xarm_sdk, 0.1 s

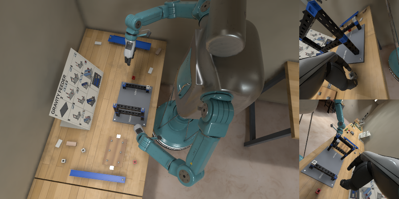R 410 -140 270, 0 0 -100, 25 97 0, 21, tips 15 22 125, 15 73 125, 6 43 74. L 325 228 25, 0 0 -100, -56 83 0, 18, tips 15 -24 124, 16 -71 125, 6 -43 74. Base. Camera 301 484 1282, -2 -36 -93, -100 -8 5
right.set_servo_cartesian([410.5, -139.5, 270.2, -179.9, 0.0, 165.4])
right.set_gripper_position(190)
right.move_thumb(15.4, 21.5, 124.5)
right.move_index(15.0, 72.7, 125.2)
right.move_middle(6.4, 43.2, 73.7)
left.set_servo_cartesian([324.7, 227.5, 25.4, 180.0, -0.1, -146.1])
left.set_gripper_position(162)
left.move_thumb(15.3, -24.0, 124.3)
left.move_index(15.7, -71.0, 125.1)
left.move_middle(6.1, -43.5, 73.8)
base.move(0.0, 0.0, 0.0)

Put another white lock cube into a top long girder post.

right.set_gripper_position(193)
right.move_thumb(15.5, 21.6, 124.6)
right.move_index(15.1, 73.2, 125.4)
right.move_middle(6.4, 43.3, 73.9)
left.set_servo_cartesian([324.4, 227.6, 18.6, 180.0, -0.1, -146.1])
left.set_gripper_position(132)
left.move_thumb(15.3, -27.8, 123.8)
left.move_index(15.7, -68.2, 124.6)
left.move_middle(6.1, -43.5, 72.8)
